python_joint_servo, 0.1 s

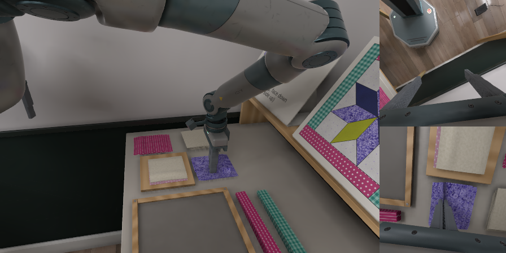R joints 67 59 -115 98 -113 49 -58, 472 -418 19, 0 0 -100, 95 32 0, 2. L joints 25 43 -34 127 55 -114 54, 443 276 194, 0 0 -100, 0 100 0, 128. Torso joints 862. Base. Camera -222 -438 598, 85 13 -51, 15 -99 1
right.servo_j([1.174, 1.028, -2.009, 1.719, -1.976, 0.857, -1.009])
right.gripper.move(0.002)
left.servo_j([0.441, 0.745, -0.596, 2.224, 0.959, -1.993, 0.947])
left.gripper.move(0.128)
torso.move(0.862)
base.move(0.000, 0.000, 0.000)

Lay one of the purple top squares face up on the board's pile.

right.servo_j([1.188, 1.038, -2.007, 1.734, -1.970, 0.871, -1.012])
right.gripper.move(0.004)
